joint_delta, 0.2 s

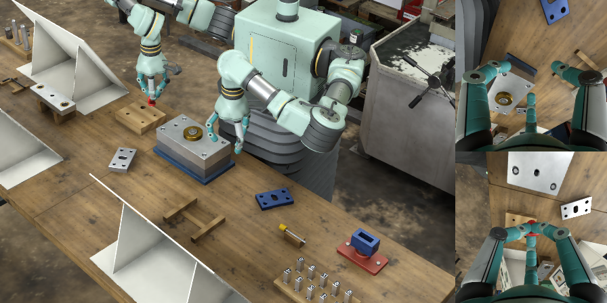R joints 130 58 -114 133 -100 103 -116, 341 -265 166, 0 -1 -100, 90 -44 0, 5, tips 0 -8 145, 7 4 145, -13 8 145. L joints 94 21 -73 118 -126 132 105, 383 50 164, 0 0 -100, 57 82 0, 76, tips 0 46 147, 40 -23 147, -40 -23 147. Torso joints 326. Camera 1532 830 1243, -64 -44 -63, -57 82 1

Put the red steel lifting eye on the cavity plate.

R491473512503511483420495t499507496i492501497m515490490 L500500500500500500500499t500500500i500499500m500500500
